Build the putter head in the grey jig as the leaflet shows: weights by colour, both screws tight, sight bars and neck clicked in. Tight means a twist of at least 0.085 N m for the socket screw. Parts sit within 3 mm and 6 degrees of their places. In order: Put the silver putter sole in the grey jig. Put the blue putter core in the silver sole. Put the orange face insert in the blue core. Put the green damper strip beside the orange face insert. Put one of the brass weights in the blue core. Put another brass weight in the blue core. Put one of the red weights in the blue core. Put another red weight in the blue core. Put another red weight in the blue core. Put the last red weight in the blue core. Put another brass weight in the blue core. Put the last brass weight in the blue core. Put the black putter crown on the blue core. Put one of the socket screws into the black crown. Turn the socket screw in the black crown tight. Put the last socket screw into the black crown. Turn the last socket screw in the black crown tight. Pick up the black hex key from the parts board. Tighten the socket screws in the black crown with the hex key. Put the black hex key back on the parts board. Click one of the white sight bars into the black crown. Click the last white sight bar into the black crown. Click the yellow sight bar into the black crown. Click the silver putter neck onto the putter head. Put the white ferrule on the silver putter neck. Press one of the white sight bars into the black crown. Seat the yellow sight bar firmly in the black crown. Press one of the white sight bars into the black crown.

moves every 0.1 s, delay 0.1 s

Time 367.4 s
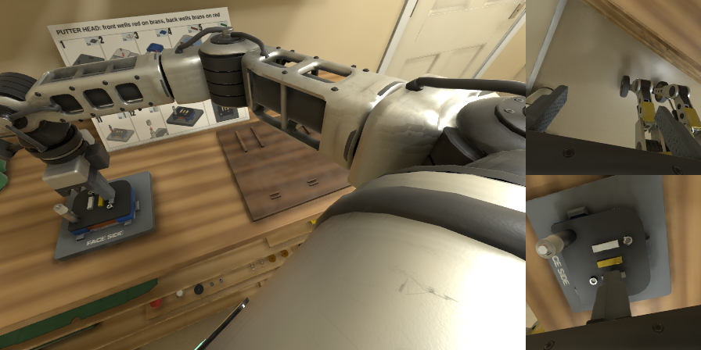C552 R417596307500600499465500594000e488537322 L390555215500600500577500564110e394525148 E456551

hold
hold
hold
R500493500500500500514
R501484500500500500525
R506475498
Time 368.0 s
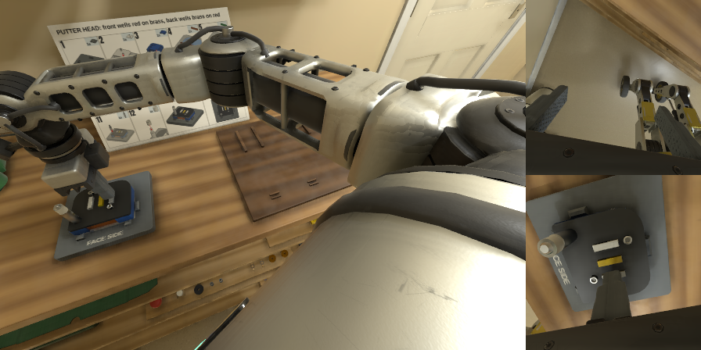C552 R417594307500600499465500594023e488535322 L390555215500600500577500564110e395525148 E456551

R512471495500500500518
R518469494
R523469493500500500518
R525470491
R524471491500500499509
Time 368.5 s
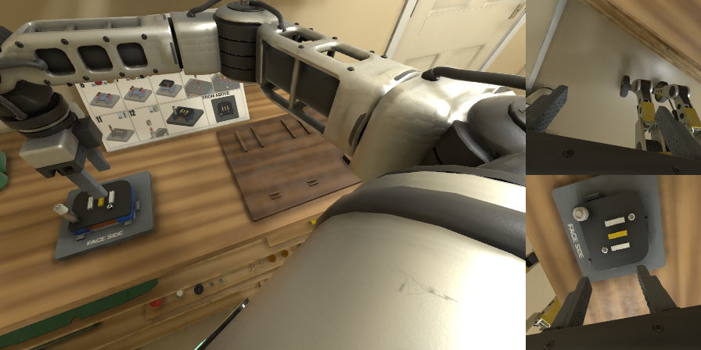C552 R424579305499600500465500594061e494529327 L390555215500600500577500564110e395525148 E456551

R519477493
R514484495
R507491497
hold
hold
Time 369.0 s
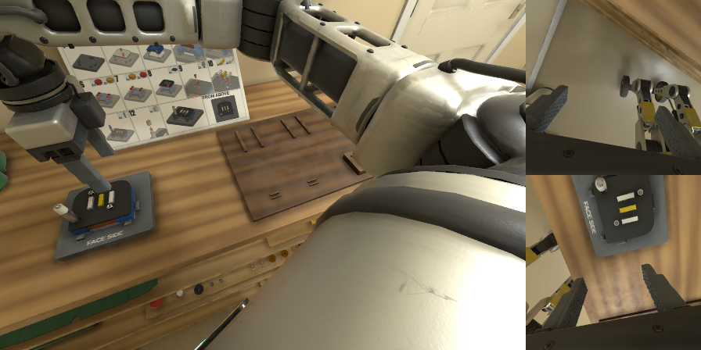C552 R433568302500600500465500594070e499524330 L390555215500600500577500564110e394525148 E456551

R500501500
hold
hold
hold
hold
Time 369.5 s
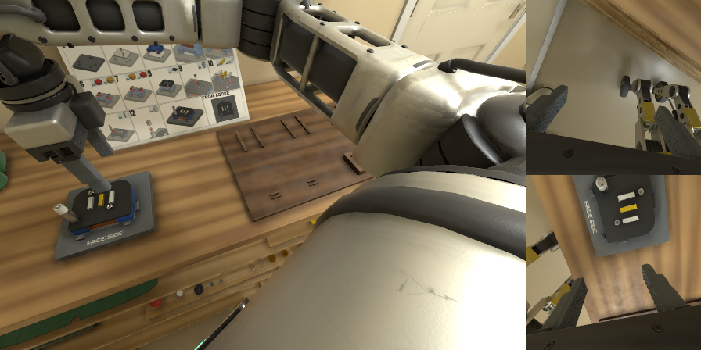C552 R433569302500600500465500594070e499524330 L390555215500600500577500564110e394525148 E456551

hold
hold
hold
hold
hold
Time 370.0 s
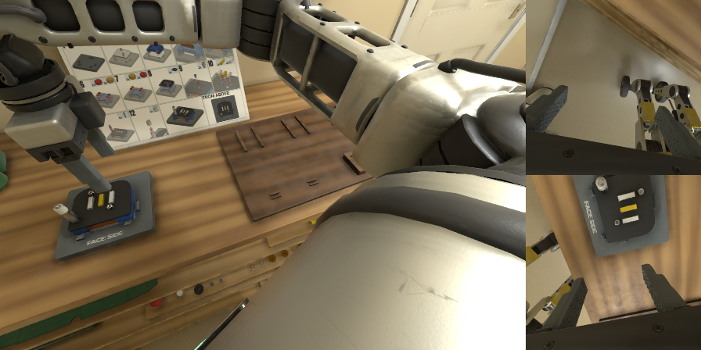C552 R433569302500600500465500594070e499524330 L390555215500600500577500564110e394525148 E456551

done
